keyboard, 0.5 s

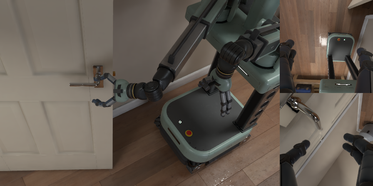R -99 1038 772, -87 40 28, 5 63 -77, 70, tips 0 -44 146, 12 43 146, -12 43 147. L 346 974 710, 0 100 0, -52 0 85, 126, tips 0 75 145, 12 -74 147, -12 -74 147. Camera 2091, 6 80 59, 100 -7 0

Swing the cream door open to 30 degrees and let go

R> d1 r1 x1
